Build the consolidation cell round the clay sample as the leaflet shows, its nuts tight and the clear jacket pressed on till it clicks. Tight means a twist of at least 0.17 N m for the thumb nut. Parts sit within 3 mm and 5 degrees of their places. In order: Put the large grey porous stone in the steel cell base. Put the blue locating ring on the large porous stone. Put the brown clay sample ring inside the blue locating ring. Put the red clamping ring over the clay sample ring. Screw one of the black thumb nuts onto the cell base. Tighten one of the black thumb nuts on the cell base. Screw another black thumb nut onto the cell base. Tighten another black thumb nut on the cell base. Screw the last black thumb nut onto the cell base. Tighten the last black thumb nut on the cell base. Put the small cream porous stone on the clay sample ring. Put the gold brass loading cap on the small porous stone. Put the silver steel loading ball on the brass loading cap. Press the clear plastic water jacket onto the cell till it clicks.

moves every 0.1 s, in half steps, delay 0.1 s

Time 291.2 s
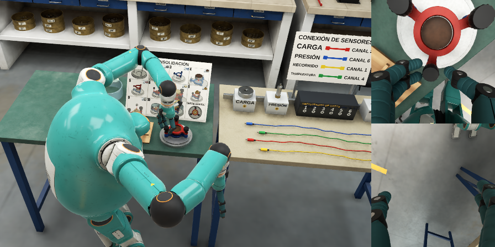C541 R539771460500600500458500591126t500425646i512574647m488574647e499703398 L492791574499600503567503426033t500525646i512476646m488475647e458733639

L502500503500394500500
L502500503500394500500e496498501
L499500503500396500500
L499500503500396500500
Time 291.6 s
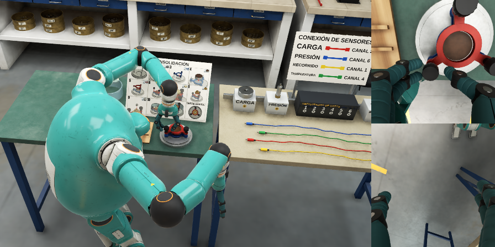C541 R539771460500600500458500591126t500425646i512574647m488574647e499703398 L493791575497600501600503496033t500525646i512476646m488475647e457734639

L498502501500396500500
L498500501500396500500
L498500501500394500500
L498500501500394500500
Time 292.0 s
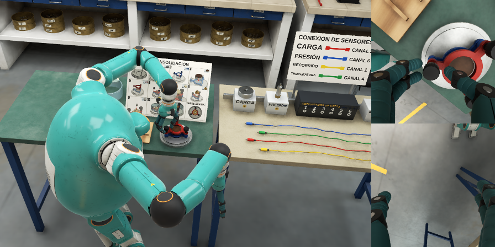C541 R539771460500600500458500591126t500425646i512574647m488574647e499703398 L492791575497600499573503568033t500525646i512476646m488475647e455735640

L497500502500396500500e492498506
L497500502500404500500
L498500501500438500500
hold
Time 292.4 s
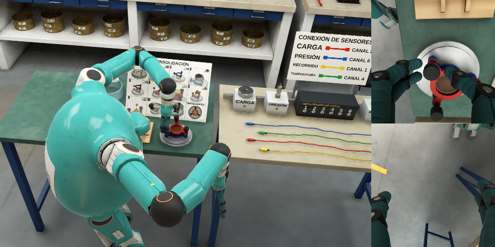C541 R539771460500600500458500591126t500425646i512574647m488574647e499703398 L492791576499600497506503600033t500525646i512476646m488475647e454735641

hold
hold
Le503484501
Le503458501
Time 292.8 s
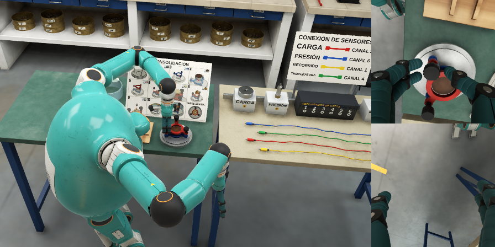C541 R539771460500600500458500591126t500425646i512574647m488574647e499703398 L492791576499600497496503600033t500525646i512476646m488475647e453735641

Le503440501
Le502434496
Le503438493
Le503438491
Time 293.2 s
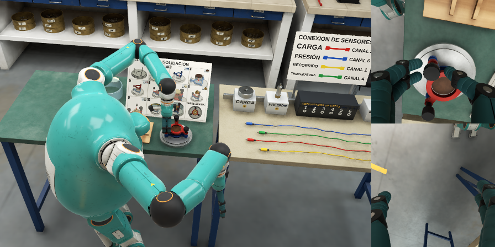C541 R538771460500600500458500591126t500425646i512574647m488574647e499703398 L492791576499600497496503600033t500525646i512476646m488475647e454724641

Le505440489
Le505446487
hold
hold
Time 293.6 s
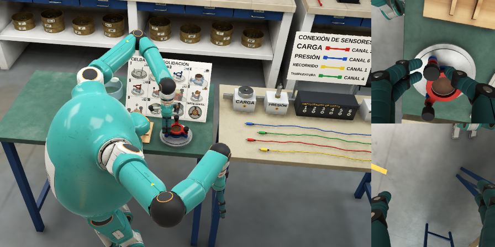C541 R539771460499600500458500591126t500425646i512574647m488574647e499703398 L492791576499600497496503600033t500525646i512476646m488475647e455711639

L500500500
hold
hold
L500498500t500495500i500503501m500504500
L502498499t500494500i500504501m500505500
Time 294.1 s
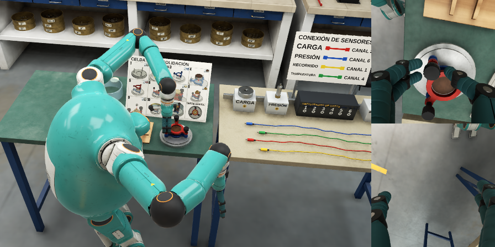C541 R539771460500600500458500591126t500425646i512574647m488574647e499703398 L492790576499600497496503600033t500525646i512476646m488475647e455710638

L502498499i500504500m500505500
Lt500494500i500506500m500505500
Lt500494500i500506500m500505500
Lt500499500m500505500
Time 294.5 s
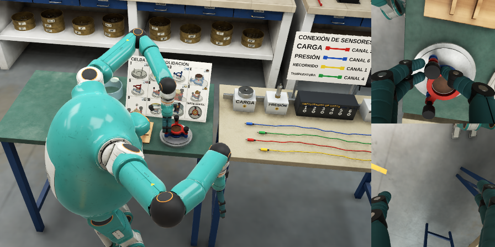C541 R539771460500600500458500591126t500425646i512574647m488574647e499703398 L492790576499600497496503600021t500519646i512481647m488481647e455710638

Li500501500m500505500
Lm500505500
Lt500497499i500502499m500501500
Lt500493498i500505499m500502499
L498500501500506500500t500491497i500506498m500503498
L500500500500536500500
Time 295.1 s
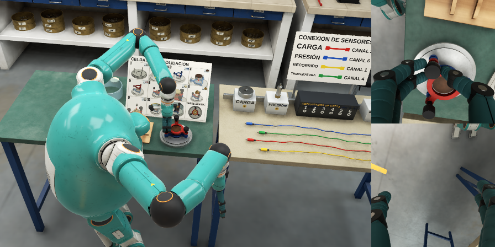C541 R539771460500600500458500591126t500425646i512574647m488574647e499703398 L492790576499600497496503600018t500519646i512483647m488485647e455710638

L502502499500568500500i500506498m500504498
L502502499500584500500
L502502499500588500500
L502502499500588500500
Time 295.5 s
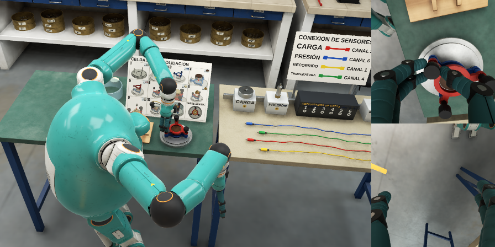C541 R539771460500600500458500591126t500425646i512574647m488574647e499703398 L492790575498600498538503593016t500518646i512483647m488485646e456712638

L502502499500586500500i500507498m500505499
L502502499500586500500t500492497
L502500499500588500500i500508497m500506498
L502500499500588500500
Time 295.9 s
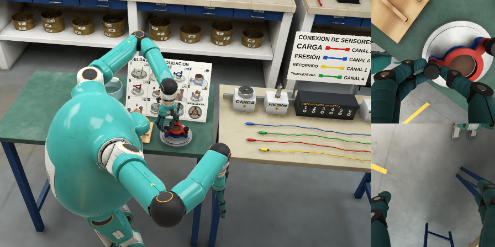C541 R538771460500600500458500591126t500425646i512574647m488574647e499703398 L492790575497600499586503550016t500517646i512483647m488485646e457713638

L502502499500586500500
L502502499502586499500
L502502499502588499500
L502502499500588500500
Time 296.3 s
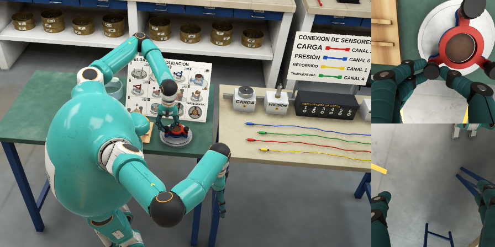C541 R538771460500600500458500591126t500425646i512574647m488574647e499703398 L492790575497600502599503487016t500517645i512483647m488485646e458715637

L502500499499588498500
L502500499499588498500
L502500499500586500500
L502502499500586500500
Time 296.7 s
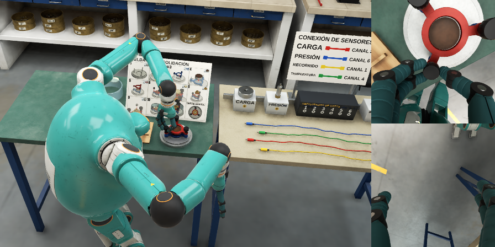C541 R538771460500600500458500591126t500425646i512574647m488574647e499703398 L492790574499600503570503428016t500517645i512482647m488485646e459716637

L502502499500588500500
L502500499499588498500
L502500499499586498500
L502500499499586498500
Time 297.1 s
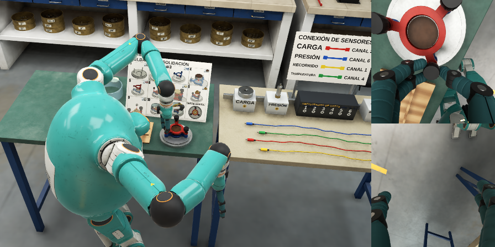C541 R538771460500600500458500591126t500425646i512574647m488574647e499703398 L491791574501600504512504401016t500517645i512483647m488485646e458717638

L503500498500588500500
L503500498500588500500
L503500498498588501500
L502500499497588499500
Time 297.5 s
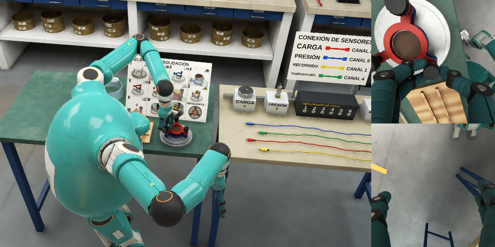C541 R538771460500600500458500591126t500425646i512574647m488574647e499703398 L491791575502600503449504414016t500517645i512483647m488485646e457717639

L502500499499588498500
L503500498500588500500
L503500498500586500500
L503500498497586499500
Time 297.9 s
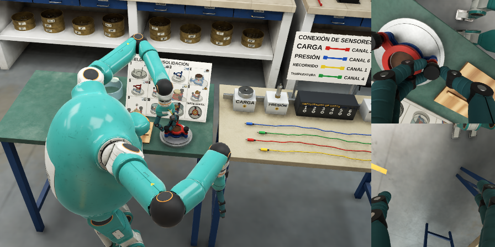C541 R538771460500600500458500591126t500425646i512574647m488574647e499703398 L491791575503600501407503464016t500517645i512483646m488485646e455718640

L502500499497588499500
L502502499500588500500
L501500497500588500500
L501500497500588500500
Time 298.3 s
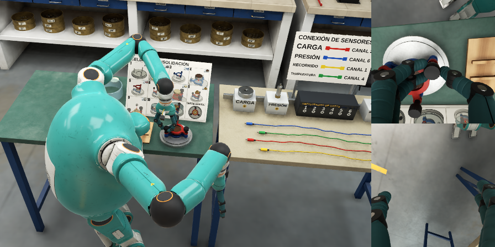C541 R538771460500600500458500591126t500425646i512574647m488574647e499703398 L491791576503600498404503528016t500518645i512483646m488486646e454719641

L501502497500570500500
L501500497498536501500
hold
hold
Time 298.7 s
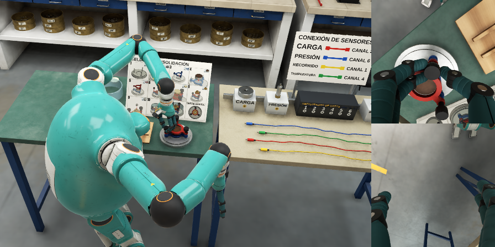C541 R539771460500600500458500591126t500425646i512574647m488574647e499703398 L492791576501600497428503570016t500518645i512483646m488486646e454720641

L498500497500456500500t500493498i500506499m500504499
L498500497500412500500t500497499i500502499m500502499e502494499
L498500494500396500500t500501500i500499500m500499500
L498502494500394500500t500502500i500498500m500498500
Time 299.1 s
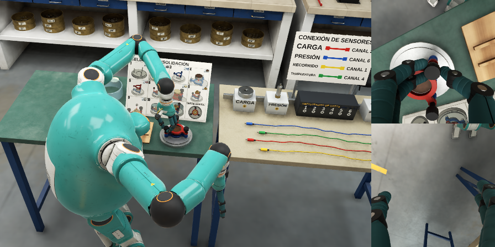C541 R539771460500600500458500591126t500425646i512574647m488574647e499703398 L491791576502600498411503545016t500518646i512484647m488485646e454720641

L499502496500394500500t500503500i500496500m500497500
L501500497500394500500t500504500i500495500m500497500e505498497
L501500497500394500500t500506500i500494500m500493500
L501500497500396500500t500504500m500493500
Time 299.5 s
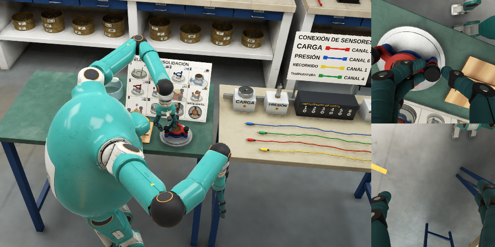C541 R539771460500600500458500591126t500425646i512574647m488574647e499703397 L491791575503600500405503467023t500521646i512480646m488481647e455720640

L501500497500396500500i500497500m500495500
L502498499500394500500e507496495
L503500501500394500500i500499500
L503500501500396500500
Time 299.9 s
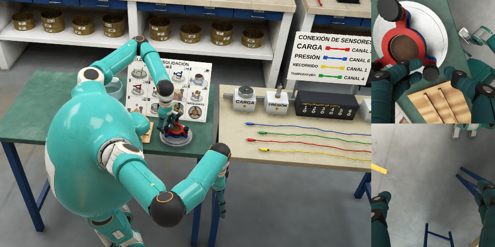C541 R539771460500600500458500591126t500425646i512574647m488574647e499703398 L491791574502600502457503410032t500525646i512476646m488475647e457720639

L502502499500396500500
L502500499502396499500e507498495
L503500501500396500500
L503500501500394500500
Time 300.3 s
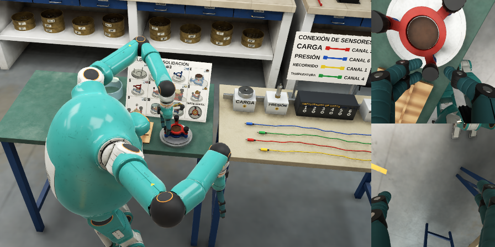C541 R539771460500600500458500591126t500425646i512574647m488574647e499703398 L492791574500600503533503406033t500525646i512476647m488475647e458720638

L501502502500394500500
L499500503500396500500e498496501
L501500504500396500500
L502500503500396500500
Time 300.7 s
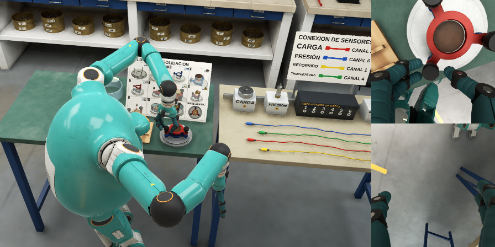C541 R539771460500600500458500591126t500425646i512574647m488574647e499703398 L492791574498600502590503458033t500525646i512476647m488475647e458720638

L501500502500396500500
L499500503500394500500e495496503
L499500503500394500500
L498498501500396500500
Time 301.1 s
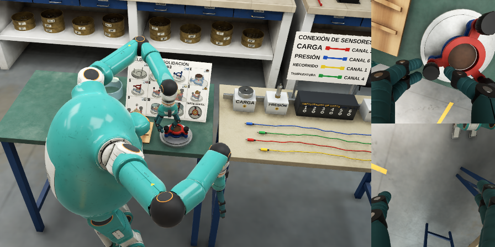C541 R539771460500600500458500591126t500425646i512574647m488574647e499703398 L492791575497600500594503535033t500525646i512476647m488475647e457720639

L498498501500396500500
L498500501500396500500e492496503
L498502501500396500500
L497500499500402500500
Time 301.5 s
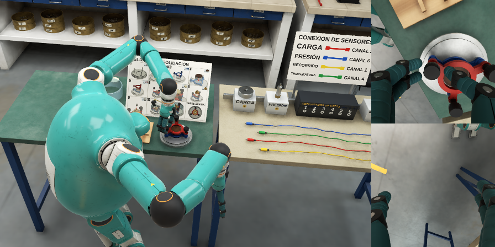C541 R539771460500600500458500591126t500425646i512574647m488574647e499703398 L492791575498600498542503591033t500525646i512476647m488475647e456720640

L497500499498438501500
hold
hold
hold
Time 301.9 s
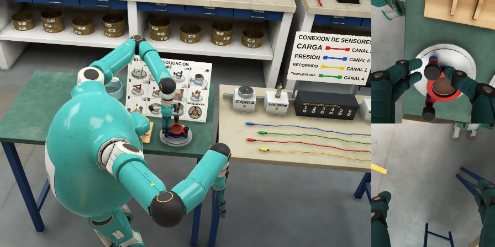C541 R539771460500600500458500591126t500425646i512574647m488574647e499703398 L492791575499600497496503600033t500525646i512476647m488475647e454720641

L501500502t500494500i500505500m500505500
hold
Lt500494500m500505500
Lt500494500i500505500m500505500
Lt500494500i500505500m500505500
